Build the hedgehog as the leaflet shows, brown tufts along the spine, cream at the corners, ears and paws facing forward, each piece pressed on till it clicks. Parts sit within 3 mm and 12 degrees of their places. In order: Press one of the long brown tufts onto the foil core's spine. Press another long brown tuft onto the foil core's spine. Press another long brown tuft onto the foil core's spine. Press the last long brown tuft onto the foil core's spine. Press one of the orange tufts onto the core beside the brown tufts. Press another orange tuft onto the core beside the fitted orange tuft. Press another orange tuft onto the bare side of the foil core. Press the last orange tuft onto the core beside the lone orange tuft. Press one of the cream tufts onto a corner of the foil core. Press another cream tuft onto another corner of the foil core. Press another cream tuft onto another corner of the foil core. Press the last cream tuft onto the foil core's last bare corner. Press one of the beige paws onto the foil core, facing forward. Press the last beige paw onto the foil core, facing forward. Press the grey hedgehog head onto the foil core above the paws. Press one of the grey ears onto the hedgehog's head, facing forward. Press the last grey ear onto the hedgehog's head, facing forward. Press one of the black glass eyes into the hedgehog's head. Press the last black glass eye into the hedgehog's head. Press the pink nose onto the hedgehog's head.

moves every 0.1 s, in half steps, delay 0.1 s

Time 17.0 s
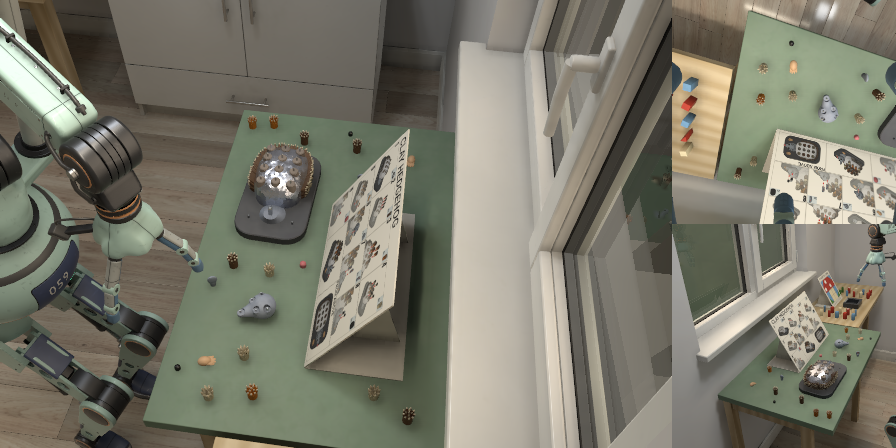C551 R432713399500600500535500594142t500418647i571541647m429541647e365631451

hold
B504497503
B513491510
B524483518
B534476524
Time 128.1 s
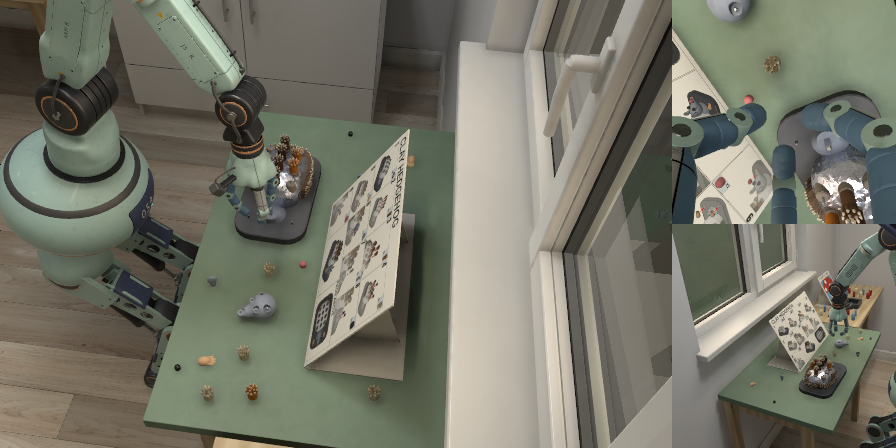C551 R467759463506599485464516592030t500477647i520512646m480511647e410635499

R502506403494514501500t500499500i501500500m499501500
R503510405496514498500
R502512403496514498500t500499500i501501500
R502512401496514500500
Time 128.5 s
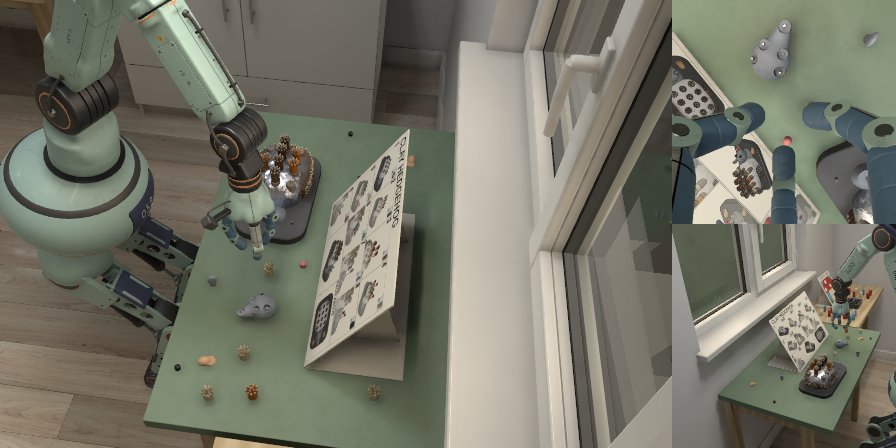C551 R467760442504598483474518595032t500476647i521512647m479512647e417639491

R504512401496514500500t500499500i501501500m499500500
R502512401496514498500
R500512401494514499500t500499500m499501500
R500512401494514499500
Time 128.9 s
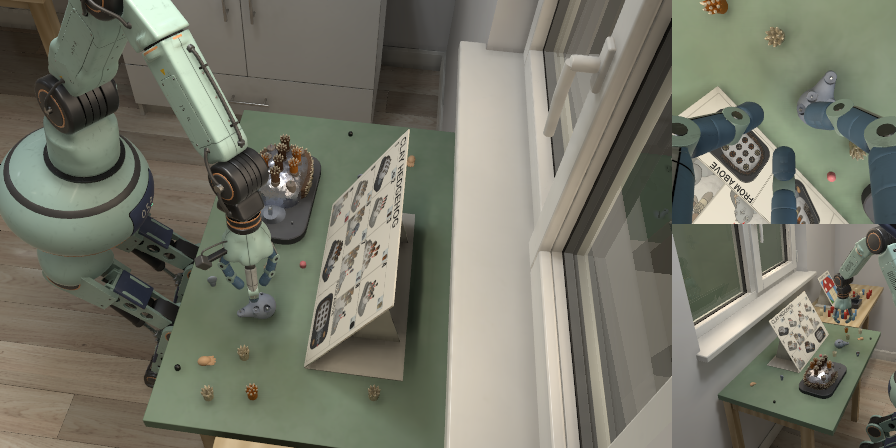C551 R468762420503598480484520597034t500475647i522513647m478512647e422645480

R503512405496512500500
R503516405496512500500
R501522411496512498500
R501544428496510498500
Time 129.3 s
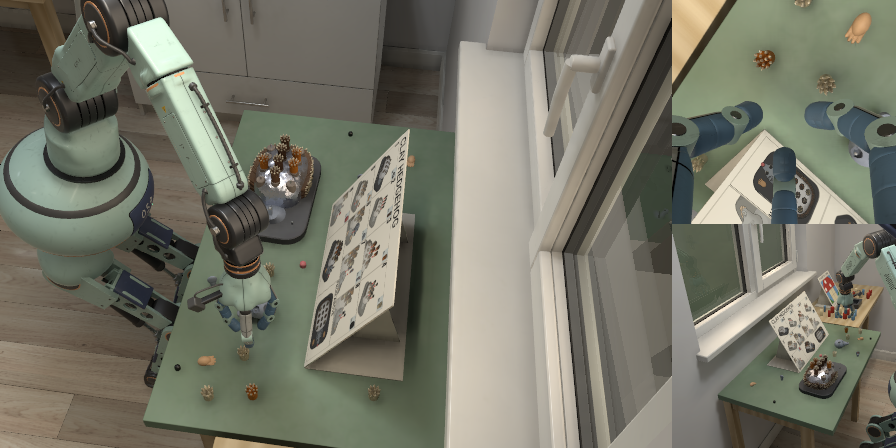C551 R468766399501598478493522597035t500474647i522513647m478513647e426653467

R503568447496510498500
R501570474496508498500
R499558494498506500500
R500542502
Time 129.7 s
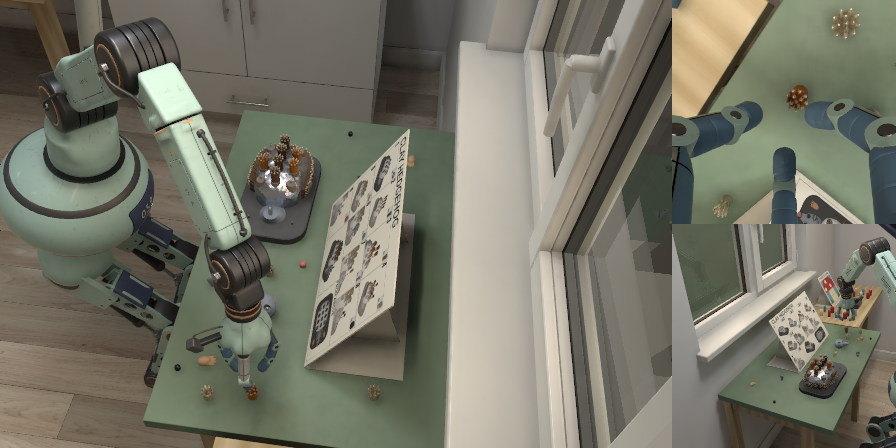C551 R468779389500597477500523597035t500474647i522513647m478513647e431663459

R500528500
R500514500
hold
hold
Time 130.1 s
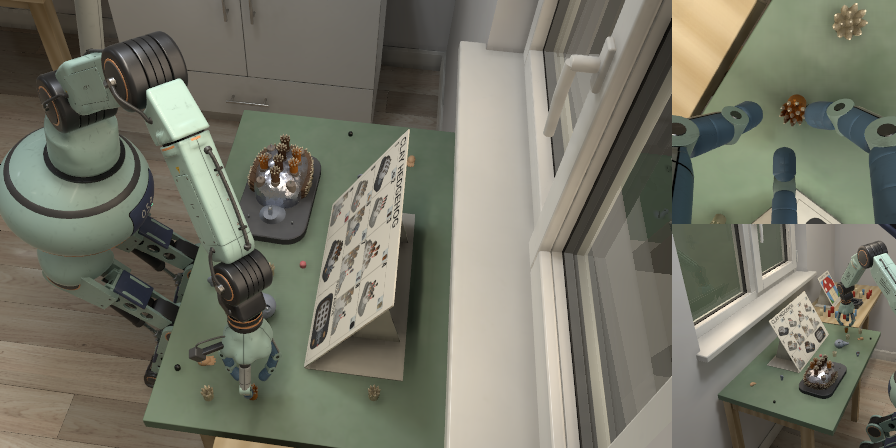C551 R468784389499597476501524597035t500474647i522513647m478513647e432665458

hold
R500522500
R500544500
R500554502498500498500
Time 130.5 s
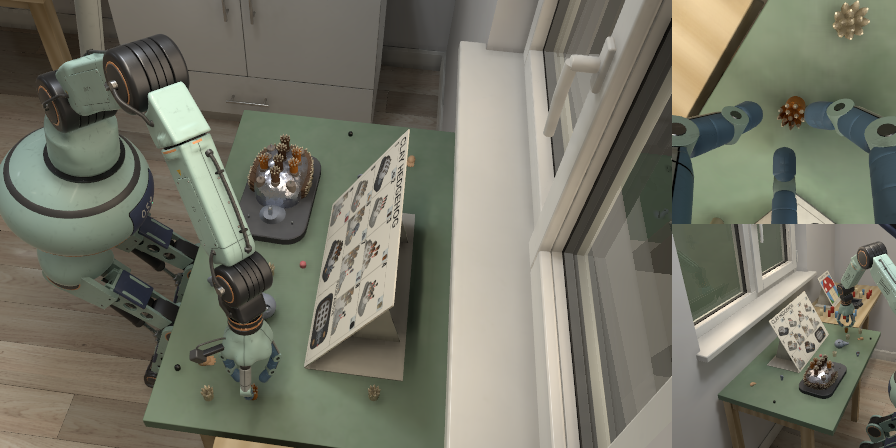C551 R468789390499597476501524597035t500474647i522513647m478513647e433668456

R500548502
R500530502
hold
hold
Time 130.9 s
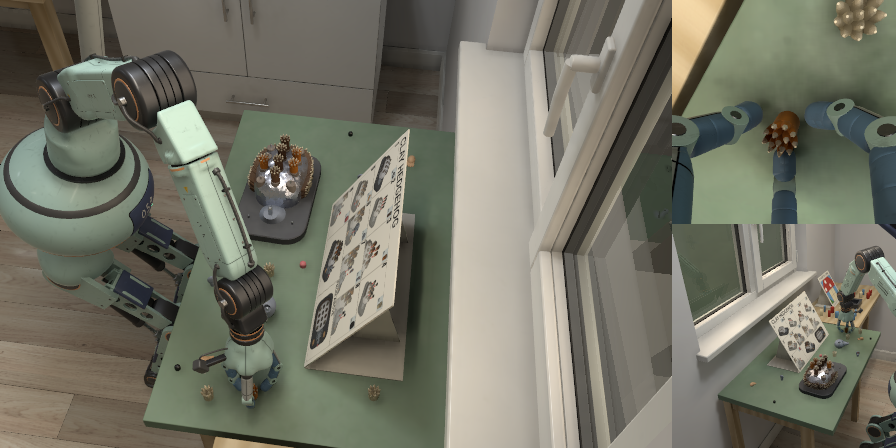C551 R468796390500597475501525597035t500474647i522513647m478513647e435671454

Rt500506500i496498500m505497500
hold
Rt500506500i496497500m505497500
Rt500506500i496497500m505496500
Rt500506500i496497500m505496500
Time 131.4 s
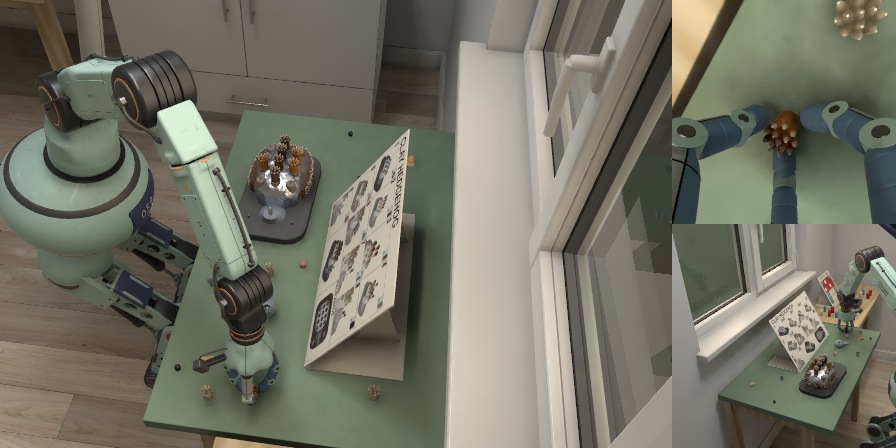C551 R468795390500597475501525597024t500481647i518510647m483510647e435671454

Rt500506500i495498500m506497499
Rt500506500i495498500m506497499
Rt500505497i494497497m507496496
Rt500511493i485491491m516491490
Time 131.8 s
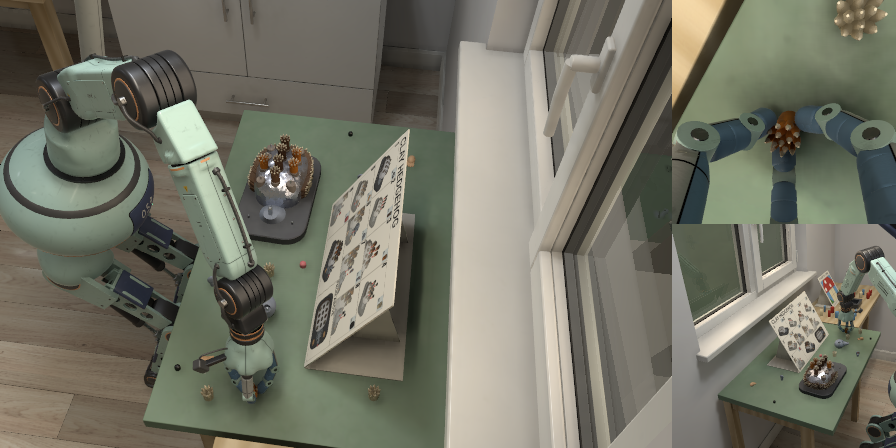C551 R468795390500597475501525597016t500486648i515509648m486508648e435671454

Rt500518489i477487484m524486483
Rt500518489i476487483m524486483
Rt500517490i476487484
hold
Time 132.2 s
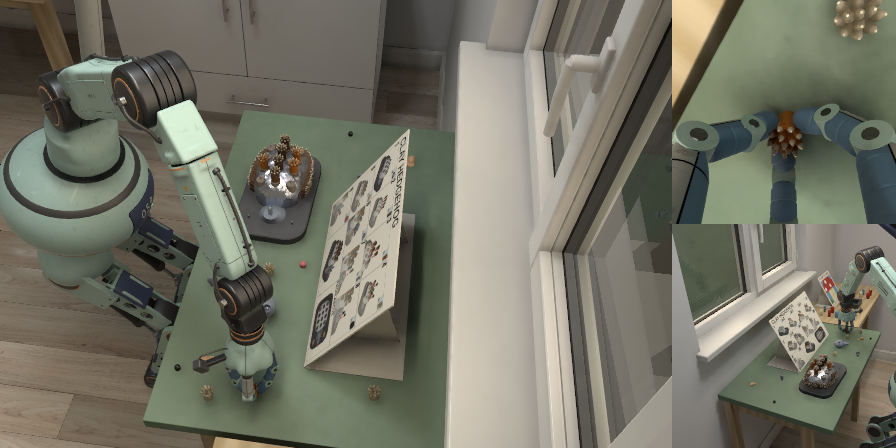C551 R468795390500597475501525597013t500487646i514508646m487507646e435671454

hold
R502494500
R502482500
R502464500
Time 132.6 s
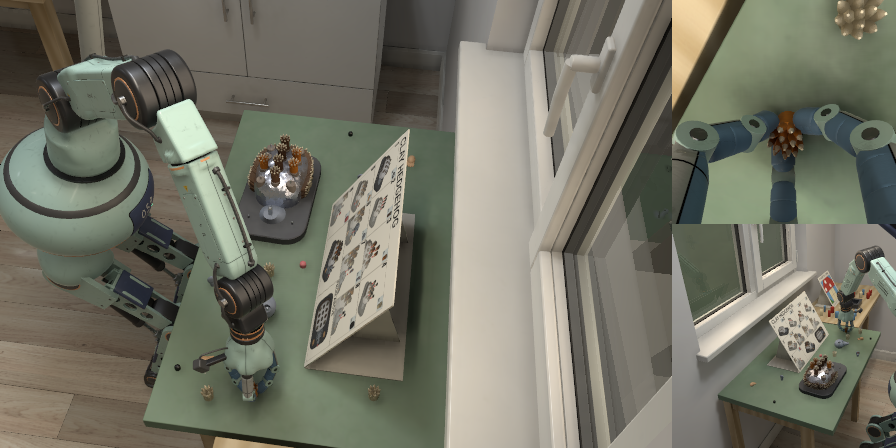C551 R469794390500597475501525597013t500488646i514508646m487507646e435670455

R500446500
R498426504
R497416514
R496426541m525488483
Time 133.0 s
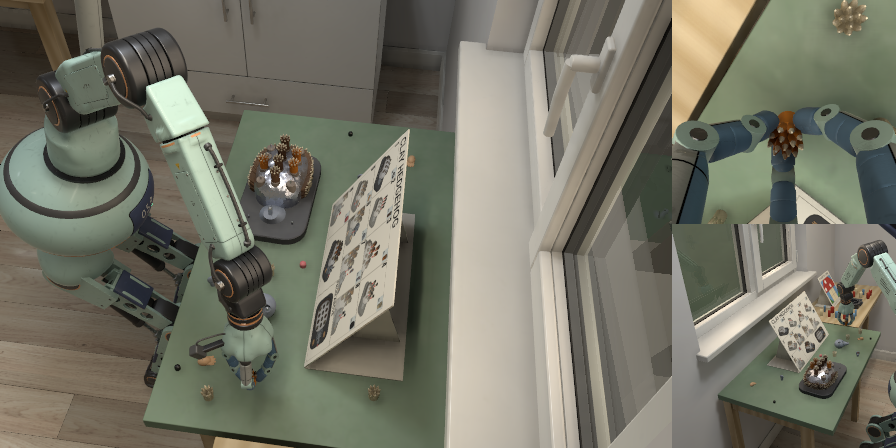C551 R468779391500597475501525597013t500488646i514508646m487507646e430661461

R497446567
R496466583
R495478591
R495484593502498502500
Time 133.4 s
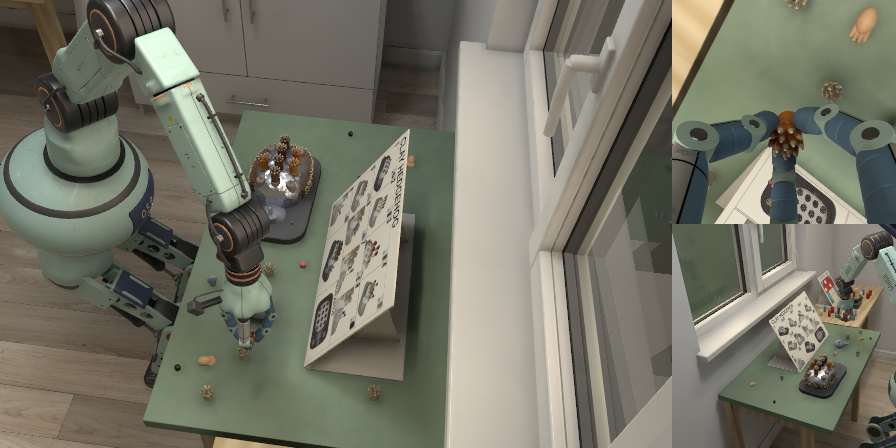C551 R467770408501597475501525597013t500488645i514508646m487507646e426650473

R495484595502494502500
R495486595502490502500
R495486595504486502500
R496486597504484502500
